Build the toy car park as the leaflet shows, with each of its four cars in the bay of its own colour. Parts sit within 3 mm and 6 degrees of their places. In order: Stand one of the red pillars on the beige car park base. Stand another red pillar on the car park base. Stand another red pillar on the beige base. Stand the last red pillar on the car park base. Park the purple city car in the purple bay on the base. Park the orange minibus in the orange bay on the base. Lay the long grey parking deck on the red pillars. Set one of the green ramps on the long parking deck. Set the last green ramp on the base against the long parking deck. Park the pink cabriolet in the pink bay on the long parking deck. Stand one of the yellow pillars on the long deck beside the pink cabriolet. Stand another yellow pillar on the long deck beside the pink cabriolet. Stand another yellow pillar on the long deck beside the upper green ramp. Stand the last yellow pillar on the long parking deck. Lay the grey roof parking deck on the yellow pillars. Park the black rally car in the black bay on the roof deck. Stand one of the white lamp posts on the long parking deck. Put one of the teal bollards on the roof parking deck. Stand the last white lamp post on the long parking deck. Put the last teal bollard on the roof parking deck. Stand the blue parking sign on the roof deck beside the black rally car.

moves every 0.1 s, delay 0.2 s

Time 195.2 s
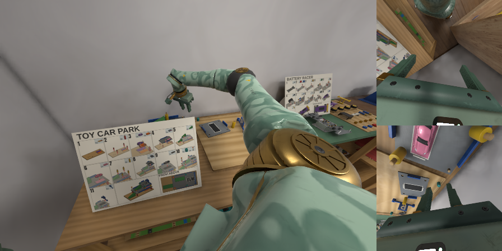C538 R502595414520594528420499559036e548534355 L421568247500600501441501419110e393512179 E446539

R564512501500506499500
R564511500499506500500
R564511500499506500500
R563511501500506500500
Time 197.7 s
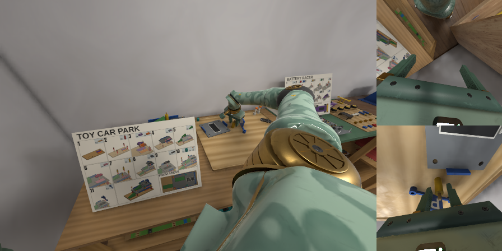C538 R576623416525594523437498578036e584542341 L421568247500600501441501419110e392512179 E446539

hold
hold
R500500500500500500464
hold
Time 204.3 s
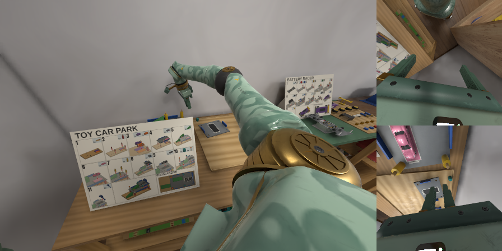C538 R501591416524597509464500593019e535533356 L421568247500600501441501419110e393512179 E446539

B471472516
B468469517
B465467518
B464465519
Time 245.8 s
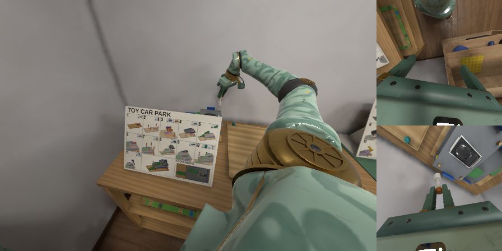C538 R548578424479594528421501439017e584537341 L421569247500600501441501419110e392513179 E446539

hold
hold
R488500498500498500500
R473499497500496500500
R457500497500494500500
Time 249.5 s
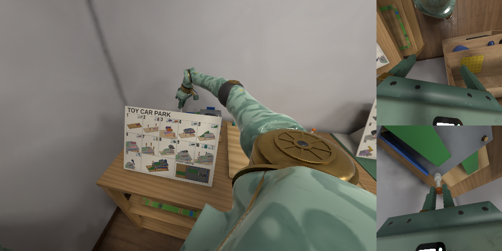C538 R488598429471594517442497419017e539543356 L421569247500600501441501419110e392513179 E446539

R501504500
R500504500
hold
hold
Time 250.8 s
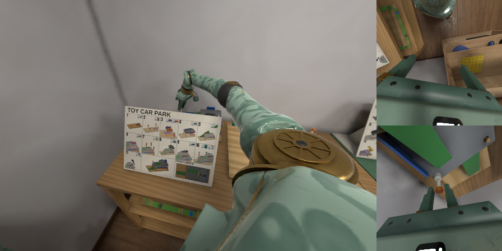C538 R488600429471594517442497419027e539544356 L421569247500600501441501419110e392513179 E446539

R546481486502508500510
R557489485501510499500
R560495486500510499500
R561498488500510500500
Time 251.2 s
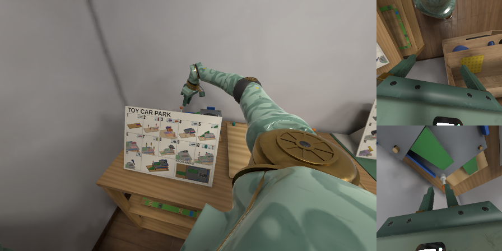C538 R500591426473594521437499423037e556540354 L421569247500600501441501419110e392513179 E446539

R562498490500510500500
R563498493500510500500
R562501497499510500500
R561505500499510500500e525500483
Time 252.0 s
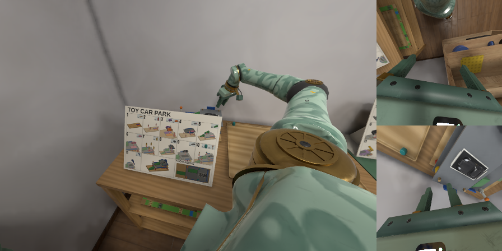C538 R552592421480594529416499445037e589537337 L421568247500600501441501419110e393512179 E446539

R541530506500507500500
R530523505500506500500
R518514503
R508506501
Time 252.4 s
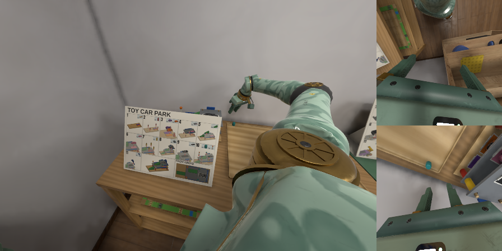C538 R573605423484594530410499455037e590539336 L421569247500600501441501419110e392513179 E446539

hold
hold
hold
hold
hold
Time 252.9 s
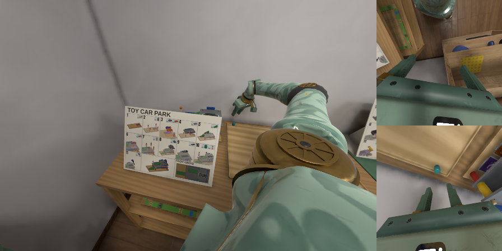C538 R577609424485594531409500458037e589539337 L421569247500600501441501419110e392513179 E446539

R499501499
hold
hold
hold
R501508499500501501500
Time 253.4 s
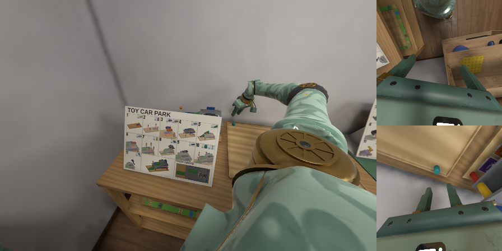C538 R577610424485594531409500458037e589539337 L421569247500600501441501419110e392513179 E446539

R501518499501502502500
R501526499
R501529499
R501523499
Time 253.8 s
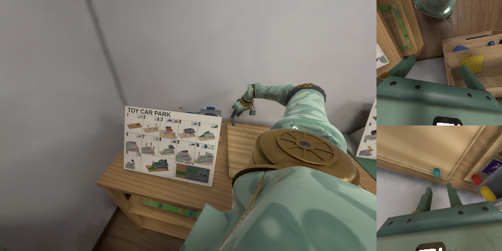C538 R577615424484593532409498460037e589540338 L421569247500600501441501419110e392513179 E446539

R500514499
R500509499
R501507500
R501505500
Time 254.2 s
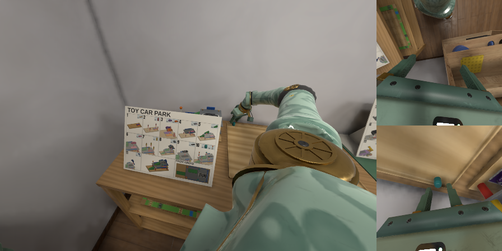C538 R577624424484593532409498460037e585541340 L421569247500600501441501419110e392513179 E446539

hold
R500501499
R500500499500500500464
hold
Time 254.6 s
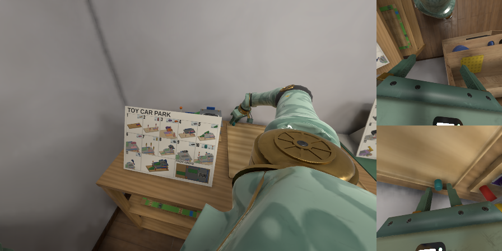C538 R578626424484593532408498460037e584542341 L421569247500600501441501419110e392513179 E446539

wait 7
R501499500
hold
hold
R499487499
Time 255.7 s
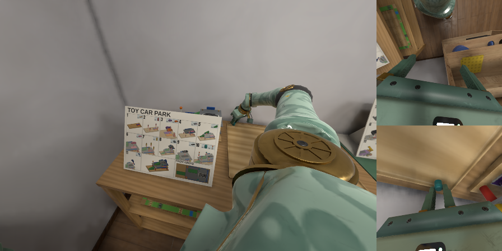C538 R578626424484593532409498460019e584542341 L421569247500600501441501419110e392513179 E446539

R496472498500499500500
R488457495500496500500
R479447493500492500500
R472443491500490499500
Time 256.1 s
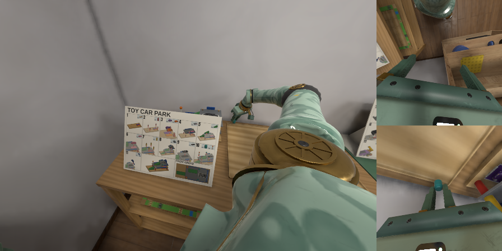C538 R576618423484593532409499458019e587541339 L421569247500600501441501419110e392513179 E446539

R466446490500488499500
R455457490499484499500
R445469492499480500500
R437480498499477500500
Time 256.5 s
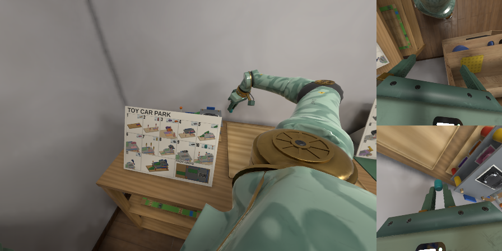C538 R564595420480593530417500444019e593536333 L421569247500600501441501419110e392513180 E446539

R435488504499476500500
R437495512499476500500
R443501516499478500500
R460509513500485500500
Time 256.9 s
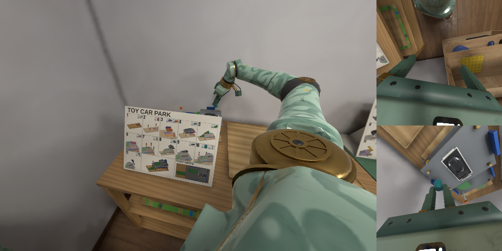C538 R537587420472594520441500419019e585536341 L421569247500600501441501419110e392513179 E446539

R479514508501493500500
R493510503
hold
R500500499500500500500
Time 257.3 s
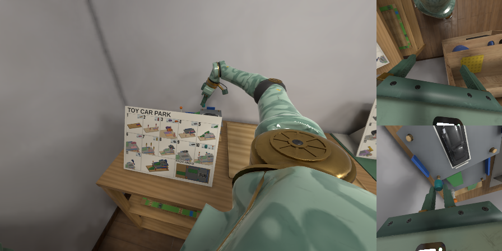C538 R522591424469594514457500410019e569540350 L421569247500600501441501419110e393513179 E446539

hold
hold
R501501500500500501500
R500503499500500502500
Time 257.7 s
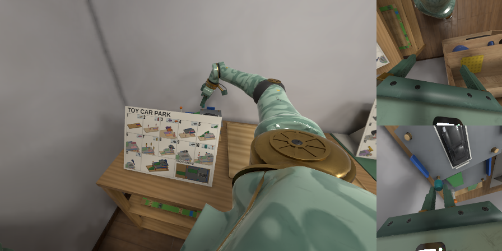C538 R522591424469594514457500410019e568540350 L421569247500600501441501419110e392513179 E446539

R500505499501500503500
R500505499
R500504499
R500503499
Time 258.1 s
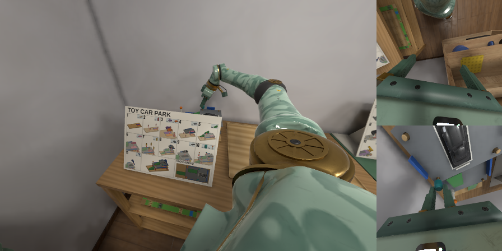C538 R522593424467593515457499410019e569541350 L421569247500600501441501419110e392513179 E446539

R500502500
R501502500
R500503499
R500504499
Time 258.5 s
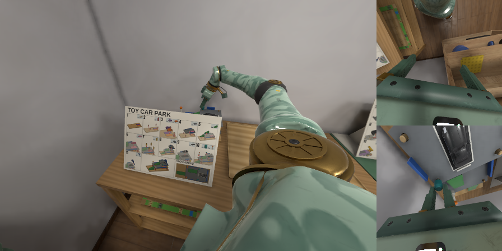C538 R522594424466593515457499410019e569541349 L421569247500600501441501419110e392513179 E446539

R500504499
R501502500
R501500500
hold
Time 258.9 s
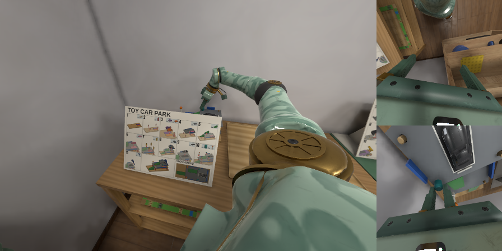C538 R522596424466593515457499410019e569541349 L421569247500600501441501419110e392513179 E446539

hold
R500500500500500500510
R500500500500500500509
hold
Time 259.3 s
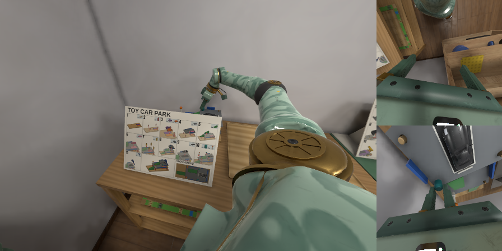C538 R522596424466593515457499410021e569541349 L421569247500600501441501419110e392513179 E446539

hold
R501496499
R503487499
R510480500500503500508
R526482501500511500500
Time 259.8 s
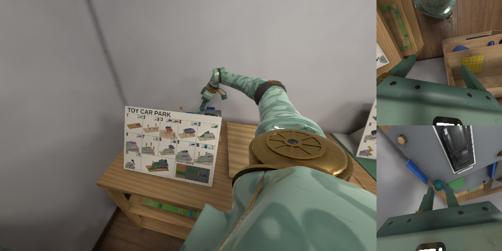C538 R522596424466593515457499410028e569541349 L421569247500600501441501419110e392513179 E446539

R536488501500516500500
R533494501500514499500
R523499501500510499500
R511501500
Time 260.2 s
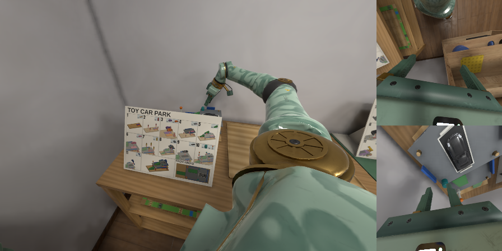C538 R531589425469593520445499416036e576539346 L421569247500600501441501419110e392513179 E446539

hold
hold
R500499500
B498499499
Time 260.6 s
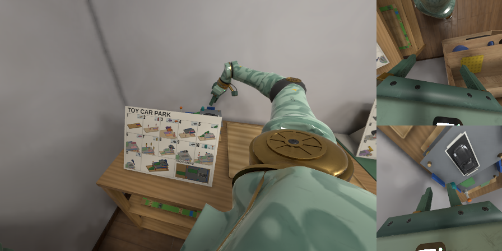C538 R537589425471593522438500422036e579538345 L421569247500600501441501419110e392513179 E446539

B492495495
B484491491
B476488487
B470484484
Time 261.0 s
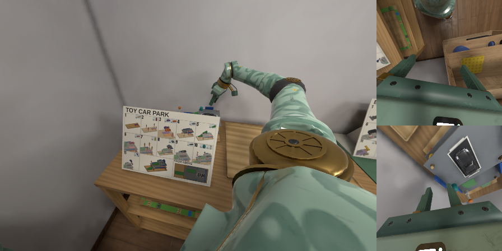C538 R538589425472593522438500421036e578538345 L421569247501600501441501419110e392513179 E446539

B465481481
B460479479
B457478477
B456477476
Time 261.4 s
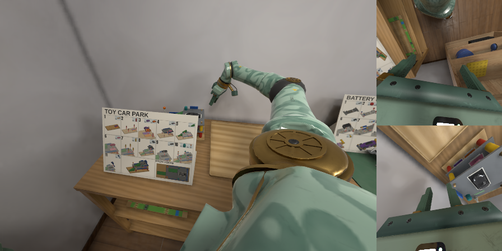C538 R538589425472593522438500421036e576538345 L421569247500600501441501419110e391513178 E446539

B456477475
B457477476
B460479478
B464481481
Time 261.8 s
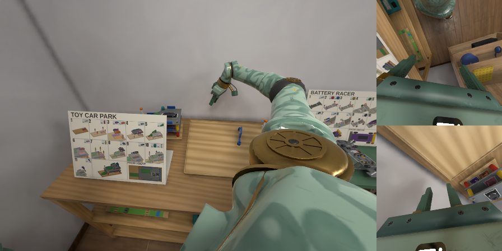C538 R537589425471593522438500421036e575538346 L421569247500600501441501419110e390513178 E446539

B469484484
B475487487
B483491490
B491495495
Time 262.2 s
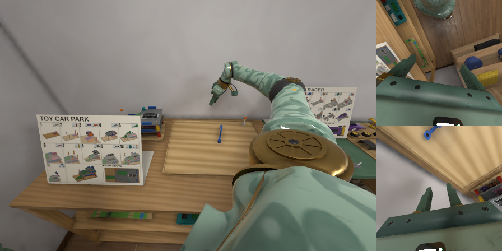C538 R537589425471593522438499421036e576538345 L421569247500600501441501419110e391513179 E446539

hold
hold
hold
hold
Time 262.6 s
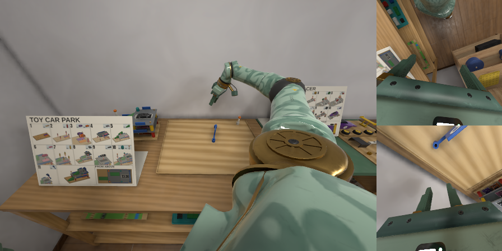C538 R537589425471593522438500421036e579538345 L421569247500600501441501419110e392513179 E446539

R513504499500505500500
R527509499500512500500
R543514499500519499500
R554519499500524499500
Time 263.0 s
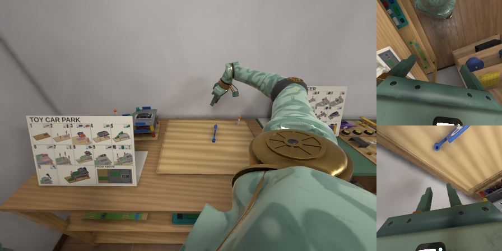C538 R541591425473593523434500425036e580538344 L421569247500600501441501419110e393513179 E446539

R560522500500526499500
R561523500500524500500
R559523500499517500500
R555522500499509500500
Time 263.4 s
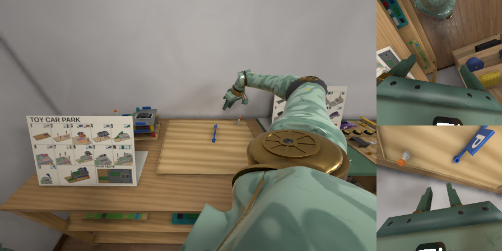C538 R564600425484594531412500453036e587535339 L421569247500600501441501419110e392513179 E446539

R542517500
R528511499
R514505499500500499500
hold
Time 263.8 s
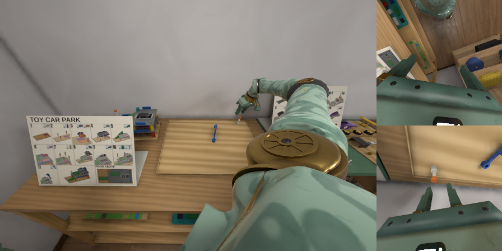C538 R585608425487594532407499464036e588536338 L421569247500600501441501419110e392513179 E446539

hold
hold
R499510500501501501500
R498522500501501502500
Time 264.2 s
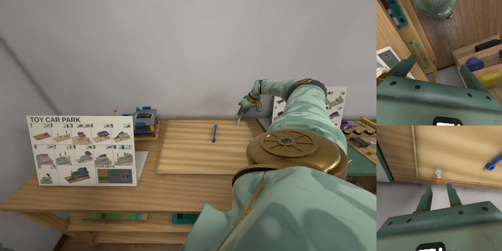C538 R587609425488594532407500464036e588537338 L421569247500600501441501419110e392513179 E446539

R498530500
R499533500500500501500
R500526500
R501517500
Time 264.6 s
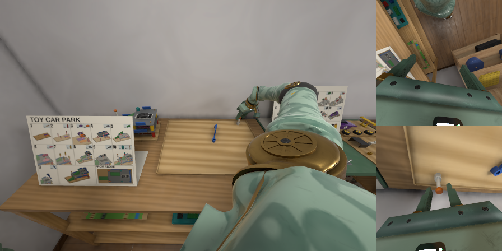C538 R586619425486594532406498465036e585539340 L421569247500600501441501419110e392513179 E446539

R501511499
R501508499
R500506500
R500503500
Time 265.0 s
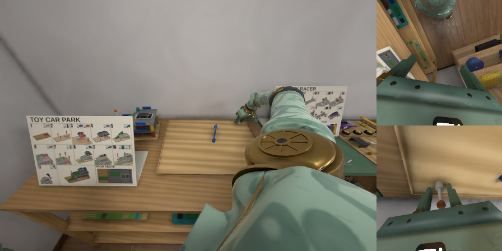C538 R587627425486593532406498465036e580544343 L421569247500600501441501419110e392513179 E446539

hold
hold
hold
R500500500500500500464
hold
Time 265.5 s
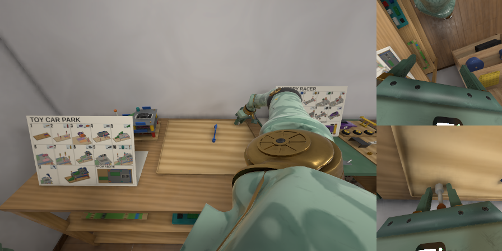C538 R586628425486593533406498465036e579545344 L421569247500600501441501419110e392513179 E446539

hold
hold
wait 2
R497490499
R491480497500499500500
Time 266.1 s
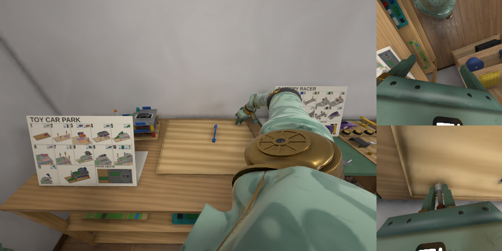C538 R587628425486593533406498465019e579545344 L421569247500600501441501419110e392513179 E446539

R477474493500495500500
R462472490501490500500e523485485
R452473489501488499500e517489486
R448476487500488499500e510494492
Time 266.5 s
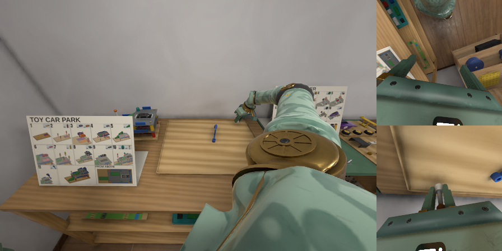C538 R581622424485594532408498462019e585540341 L421569247500600501441501419110e392513179 E446539

R449478487500488499500e505495495
R454480488500488500500
R464486490499491500500
R475491493499494500500
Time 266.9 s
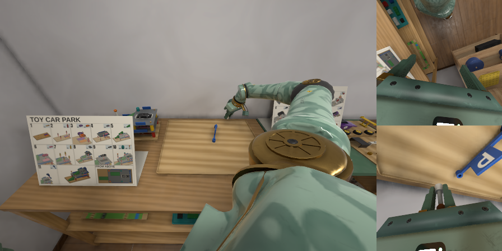C538 R558609418481593530417501444019e590536336 L421569247500600501441501419110e392513179 E446539

R487495496
hold
hold
R501500500
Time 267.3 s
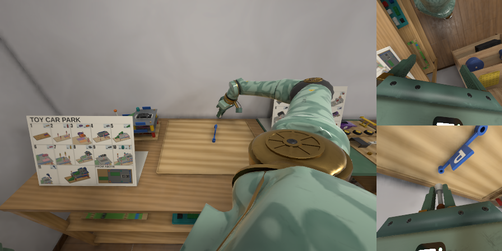C538 R549606416479594528422501438019e590535337 L421569247500600501441501419110e392513179 E446539

hold
hold
B501501500
B503503500
B507505500
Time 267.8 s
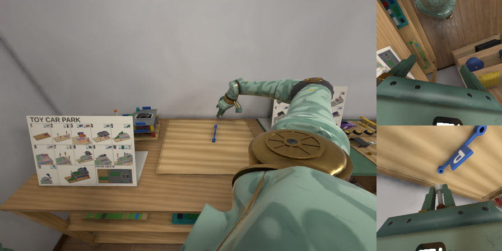C538 R549606416479594528422500438019e590535337 L421569247500600501441501419110e392513179 E446539

B512508499
B516512499
B519514499
B522516500
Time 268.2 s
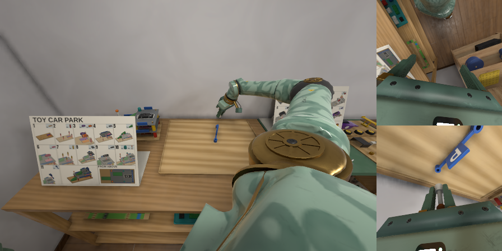C538 R549606416478594528422500438019e589535337 L421569247500600501441501419110e392513179 E446539

B525518500
B527519499
B528520499
B528521499
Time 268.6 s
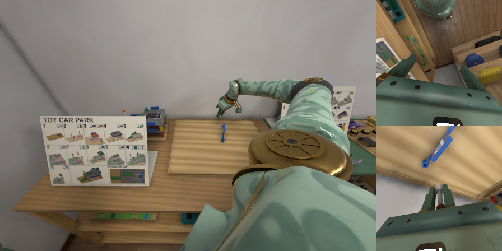C538 R549606416478594528422500438019e589535337 L421569247500600501441501419110e392513179 E446539

B528521499
B528520499
B526519499
B524517499
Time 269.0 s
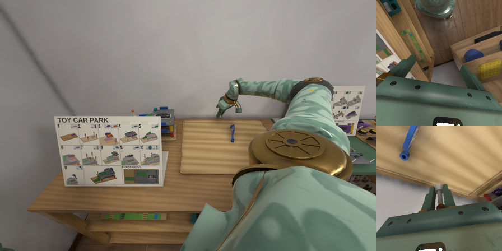C538 R549606416479594528422500438019e590535337 L421569247500600501441501419110e392513179 E446539

B522515499
B519514500
B515511500
B511508500
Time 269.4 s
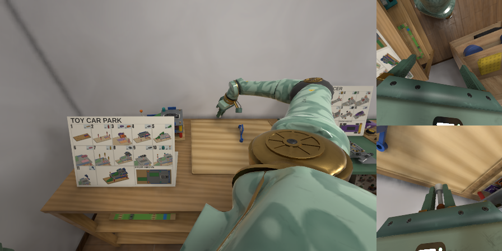C538 R549606416479594528422500438019e590535337 L421569247500600501441501419110e392513179 E446539

B507505500
hold
hold
hold
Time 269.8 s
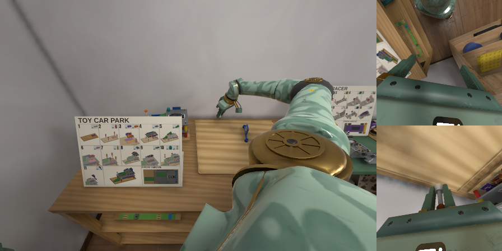C538 R549606416479594528422500438019e590535337 L421569247500600501441501419110e393513179 E446539

R489494497500497500500
R475489493500494500500
R460483489500491500500
R450479486500488500500
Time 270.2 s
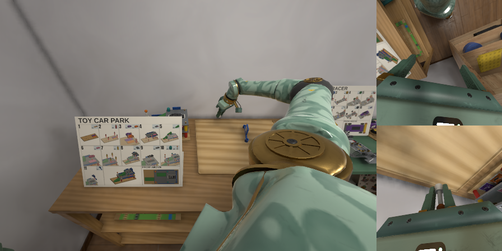C538 R547605415478594527423500437019e589535337 L421569247500600501441501419110e392513179 E446539

R443478485499486500500
R440479484499485501500
R440482484500485501500
R440484484500486500500
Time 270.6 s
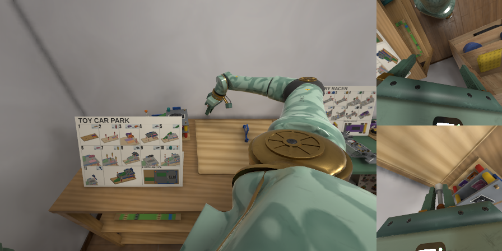C538 R527597410474594523434500425019e585536340 L421569247500600501441501419110e392513179 E446539

R439487484500486500500
R438491484500486500500
R438497483500486500500e459506517
R438501483500485500500
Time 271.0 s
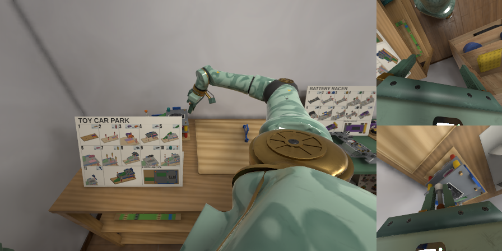C538 R500590403469594517453500412019e573540348 L421569247500600501441501419110e392513179 E446539

R438505484500485501500
R439510483500486501500
R441514483500486500500
R442518484500486500500
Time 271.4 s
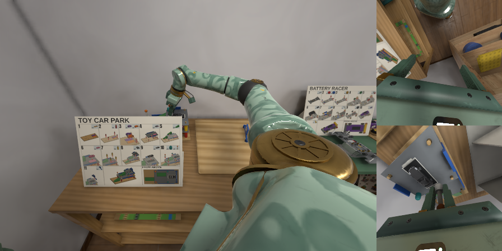C538 R473590396467594509473500404019e554542354 L421568247500600501441501419110e393512179 E446539

R444521485500486500500
R449522486501486501500
R465522490501491501500
R482520495
